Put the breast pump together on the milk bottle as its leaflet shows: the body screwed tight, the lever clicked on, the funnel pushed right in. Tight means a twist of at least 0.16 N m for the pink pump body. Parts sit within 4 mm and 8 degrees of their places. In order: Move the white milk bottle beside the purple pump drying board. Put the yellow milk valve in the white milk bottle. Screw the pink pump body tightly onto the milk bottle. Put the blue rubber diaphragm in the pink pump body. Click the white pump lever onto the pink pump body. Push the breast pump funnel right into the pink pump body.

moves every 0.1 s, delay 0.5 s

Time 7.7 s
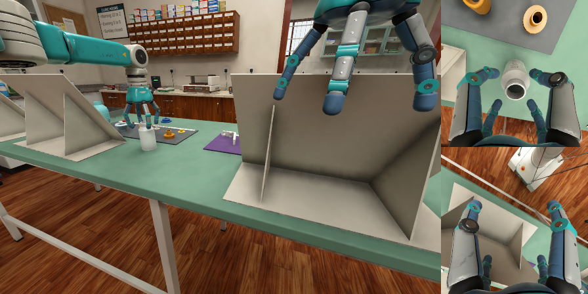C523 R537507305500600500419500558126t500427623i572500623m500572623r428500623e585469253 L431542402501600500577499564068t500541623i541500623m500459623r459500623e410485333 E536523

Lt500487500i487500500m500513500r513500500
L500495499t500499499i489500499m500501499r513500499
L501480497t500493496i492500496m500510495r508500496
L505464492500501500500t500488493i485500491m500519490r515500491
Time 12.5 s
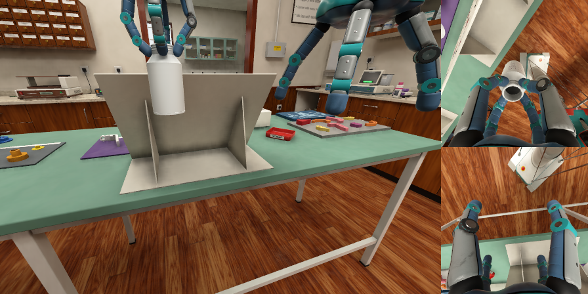C523 R538506305500600500419500558126t500427623i572500623m500572623r428500623e585469252 L479491327501600499599499517028t500518623i522500623m500477623r481500623e410459332 E536523

L498498499i478497488m503523489r516497492
Li478497488m503523489r516497492
R500499499 Li478497488m504523489r516497492
L500499500i478497488m504523489r516497492
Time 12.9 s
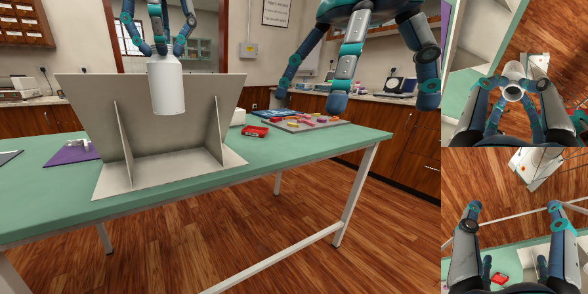C523 R538506305500600500419500558126t500427623i572500623m500572623r428500623e585469253 L479491327501600499599499517028t500518623i522500623m500477623r481500623e410459332 E536523

Li478497488m504523489r516497492
Li478497488m504523489r516497492
Lt501487494i478497489m504523489r516497493
Lt501487494i478497489m504523489r516497493
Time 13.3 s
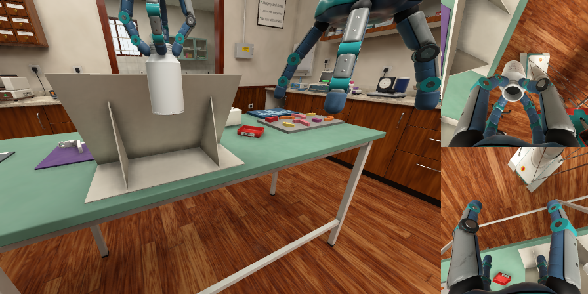C523 R537506305500600500419500558126t500427623i572500623m500572623r428500623e585468253 L479491327501600499599499517028t500518623i522500623m500477623r481500623e410459332 E536523

Lt501487494i478497489m504523489r516497493 B502500497
Li478497488m504523489r516497492 B509500487
Lt501487494i478497488m504523489r516497492 B517500467
Lt501487494i478497489m504523489r516497493 B526499456
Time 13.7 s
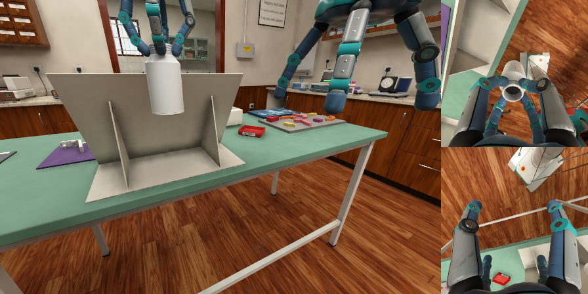C523 R537506305500600500419500558126t500427623i572500623m500572623r428500623e585468253 L479491327501600499599499517028t500518623i522500623m500477623r481500623e410459332 E536523

R504500500 Lt501487494i478497489m504523489r516497493 B534500459
L498499501t501487494i478497489m504523489r516497493 B541498451
Lt501487494i478497488m504523489r516497492 B546496445
Lt501487494i478497488m504523489r516497492 B549495441
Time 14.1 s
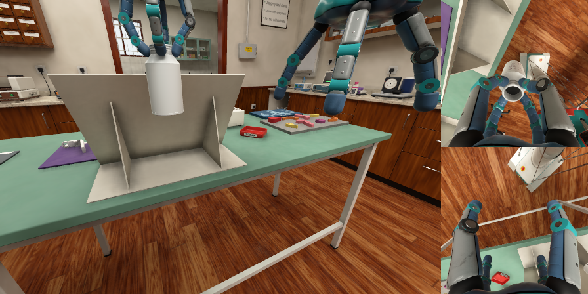C523 R537506305501600500419501558126t500427623i572500623m500572623r428500623e586469253 L479491327501600500599499517028t500518623i521500623m500477623r480500623e410459332 E536523

Lt501487494i478497488m504523489r515497492 B550494442
L499498499t501487494i478497489m504523489r515497493 B549492448
Lt501487494i478497489m504523489r515497493 B544490458
Lt501487494i478497488m504523489r515497493 B538488468
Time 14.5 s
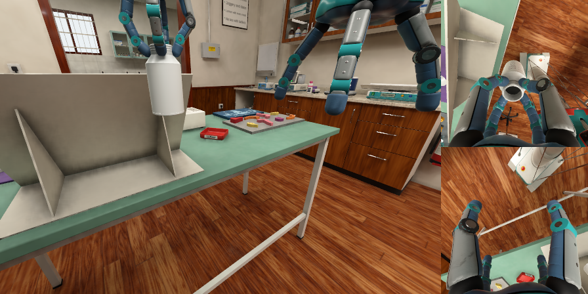C523 R537506305501600500419501558126t500427623i572500623m500572623r428500623e586469253 L479492327501600499599499517028t500518623i521500623m500477623r480500623e411459332 E536523

Lt501487494i478497488m504523489r515496493 B531486478
Lt501487494i478497488m504523489r515496493 B522485490
R497497498 L496497497t501487494i478497488m504523489r515496493 B513484504
Lt501487494i478497488m504523489r515496493
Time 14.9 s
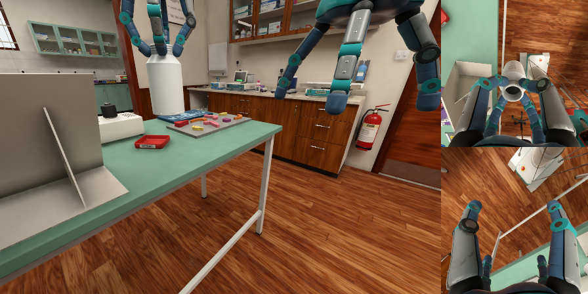C523 R538507305500600500419500558126t500427623i572500623m500572623r428500623e585469252 L479492327501600499599499517028t500518623i522500623m500477623r481500623e410459332 E536523

L496498497t501487494i478497488m504523489r515496493 B503483516
R498498498 Lt501487494i478497488m505523489r515496493 B507484503
Lt501488494i478496488m505523489r514496493 B512484503
Lt501488494i478496488m505523489r514496493 B517485509
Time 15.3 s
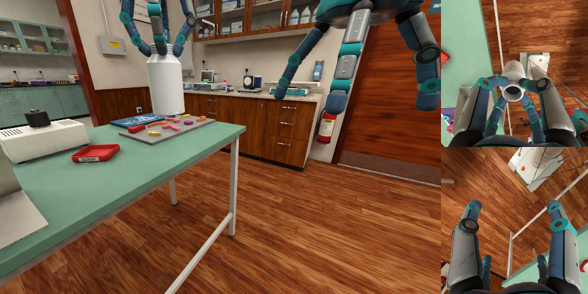C523 R537507305500600500419500558126t500427623i572500623m500572623r428500623e585468252 L479492327501600499599500517028t500518623i522500623m500477623r481500623e410459331 E536523

Lt501488494i478496488m505523489r514496493 B522485516
Lt501488494i478496488m505523489r514496493 B527485521
L500498499t501488494i478496488m505523489r514496493 B532485522
Lt501488495i478496489m505523489r514496494 B536486522
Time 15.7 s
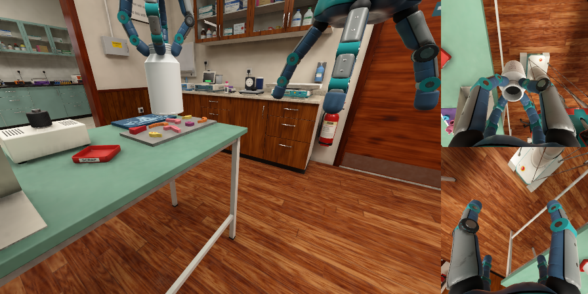C523 R537506305501600500418501558126t500427623i572500623m500572623r428500623e586469253 L478491327501600500599499517028t500518623i522500623m500477623r481500623e410459332 E536523

Lt501488495i478496489m505523489r514496494 B541487522
L499498499t501488495i478496489m505523489r514496494 B545488522
Lt501487494i478496488m505523489r514496493 B549488523
Lt501487494i478496488m505523489r514496493 B553489523
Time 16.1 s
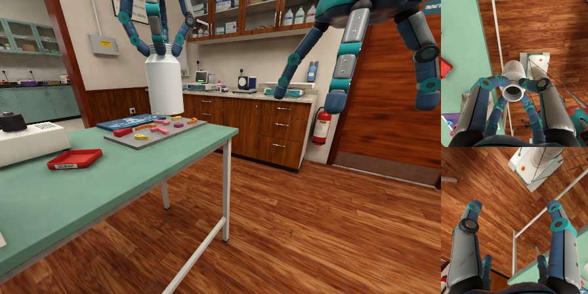C523 R537506305501600500419500558126t500427623i572500623m500572623r428500623e585469253 L478491327501600500599499517028t500518623i522500623m500477623r480500623e410459332 E536523

Lt501488494i478496488m505523489r514496493 B555490523
Lt501488494i478496488m505523488r514496493 B558491523
Lt501488495i478496489m505523489r514496494 B561493523
Lt501488495i478496489m505523489r514496494 B565494523
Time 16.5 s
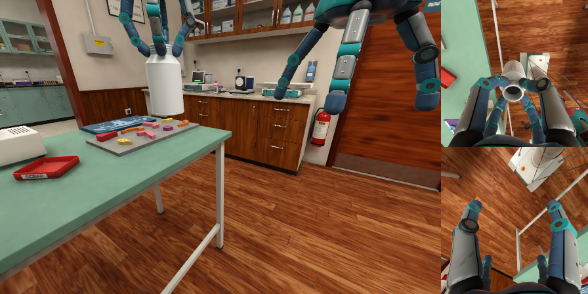C523 R537506305500600500419500558126t500427623i572500623m500572623r428500623e585469253 L479491327501600499599499517028t500518623i521500623m500477623r480500623e410459332 E536523

Lt501488494i478496488m505523489r514496494 B567495523
Lt501488494i478496488m505523489r514496494 B569496523
Lt501488494i478496488m505523489r514496494 B570497522
Lt501488495i478496489m505523489r514496494 B571498521
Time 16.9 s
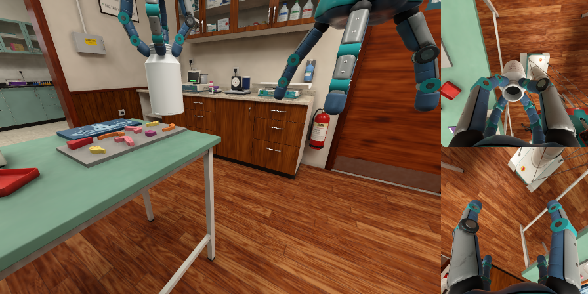C523 R537506305500600500419500558126t500427623i572500623m500572623r428500623e585469253 L478491327501600499599499517028t500518623i521500623m500477623r480500623e410459332 E536523

Lt501488495i478496489m505523489r514496494 B573500520
Lt501488495i478496489m505523489r514496494 B573501518
Lt501488495i478496489m505523489r514496494 B574501513
Lt501488495i478496489m505523489r514496494 B573502510
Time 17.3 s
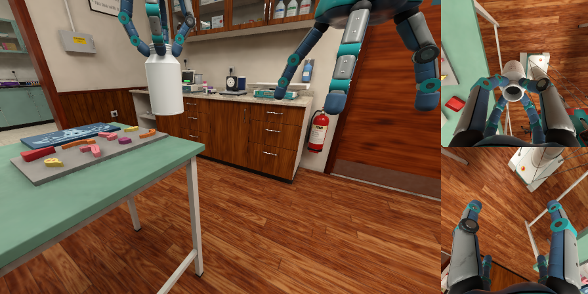C523 R537507305500600500419500558126t500427623i572500623m500572623r428500623e585469252 L478491327501600499599499517028t500518623i521500623m500477623r480500623e409459331 E536523

Lt501488494i478496489m505523489r514496494 B574502509
L500499500t501488494i478496489m505523489r514496494 B573503507
Lt501488494i478496489m505523489r514496494 B573503505
Lt501488495i478496489m505523489r514496494 B571503501
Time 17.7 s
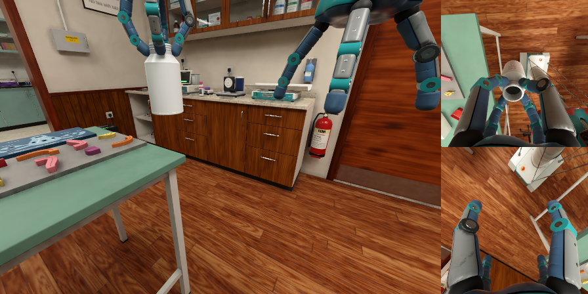C523 R537506305500600500419500558126t500427623i572500623m500572623r428500623e585468252 L478491327501600499599499517028t500518624i521500623m500477623r480500623e409459331 E536523

Lt501488495i478496489m505523489r514496494 B569503499
Lt501488495i478496489m505523489r514496494 B569503498
Lt501488495i478496489m505523489r514496494 B566503496
Lt501488494i478496489m506523489r514495494 B564503495
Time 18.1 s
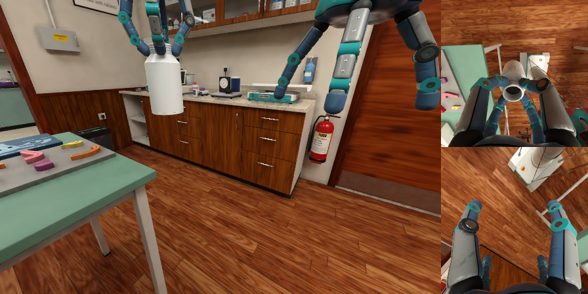C523 R537506305500600500419500558126t500427623i572500623m500572623r428500623e585468252 L479491327501600499599499517028t500518623i521500623m500477623r480500623e409459331 E536523

Lt501488494i478496489m506523489r514495494 B561503494
Lt501488494i478496489m506523489r514495494 B559502493
Lt501488495i478496489m506523489r514495494 B556502492
Lt501488495i478496489m506523489r514495494 B551502492
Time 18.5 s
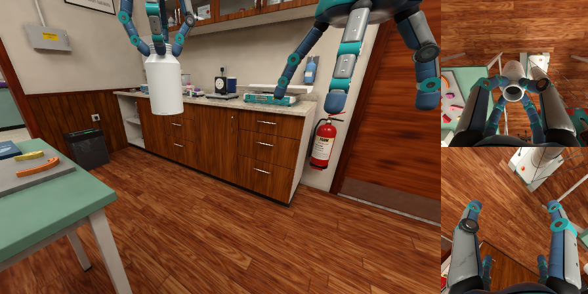C523 R537506305500600500419500558126t500427623i572500623m500572623r428500623e585468252 L478491327501600499599499517028t500518624i521500623m500477623r480500623e409459331 E536523

Lt501488495i478496489m506523489r514495494 B549501491
Lt501488495i478496489m506523489r513495494 B545501490
Lt501488494i478496489m506523489r513495494 B541501490
Lt501488494i478496489m506523489r513495494 B537500490
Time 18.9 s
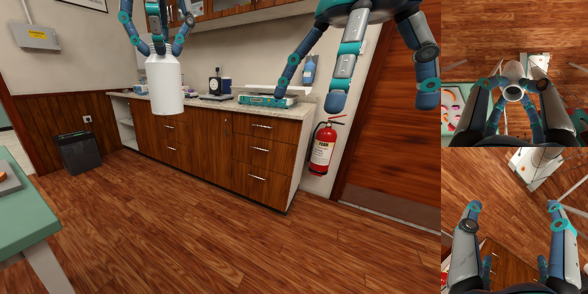C523 R537506305500600500419500558126t500427623i572500623m500572623r428500623e585468253 L479491327501600499599499517028t500518623i521500623m500477623r480500623e410459332 E536523

Lt501488494i478496489m506523489r513495494 B532500489
Lt501488495i478496489m506523489r513495494 B528500489
Lt501488495i478496489m506523489r513495494 B523500489
Lt501488495i478496489m506523489r513495494 B519500489
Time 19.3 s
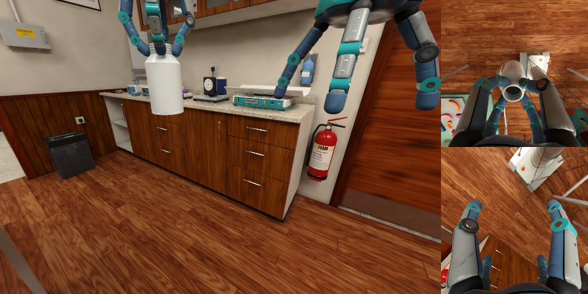C523 R537506305500600500419500558126t500427623i572500623m500572623r428500623e585468252 L479491327501600499599499517028t500518624i521500623m500477623r480500623e409459331 E536523

Lt501488494i478496489m506523489r513495494 B514500490
Lt501488494i478495489m506523489r513495494 B509499492
Lt501488494i478495489m506523489r513495494
Lt501488495i478495489m506523489r513495494 B503499499
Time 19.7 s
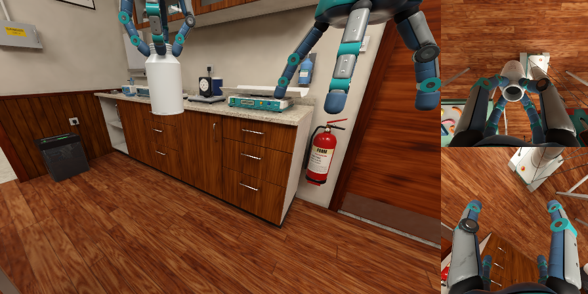C523 R537506305500600500419500558126t500427623i572500623m500572623r428500623e585468252 L479491327501600499599499517028t500518623i521500623m500477623r480500623e409459331 E536523

Lt501488495i478495489m506523489r513495494 B506499505
Lt501488495i478495489m506523489r513495494 B510499511
Lt501488494i478495488m506523488r513495494 B515499518
Lt501488494i478495489m506523489r513495494 B520500523
